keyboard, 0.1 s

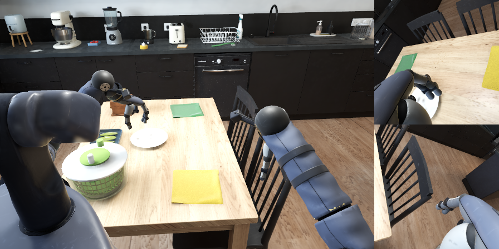R 242 465 577, 0 100 0, 66 0 75, 96, tips 15 -12 123, 24 105 124, 6 106 125, -10 40 66, -21 39 60. L -204 476 868, 0 100 0, -67 0 -74, 53, tips 15 -12 124, 24 -79 125, 6 -82 125, -10 -40 67, -21 -39 59. Camera 1488, -1 49 87, 100 1 0

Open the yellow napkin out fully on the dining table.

L> x19 thumb 0 -2 0 middle 0 3 0
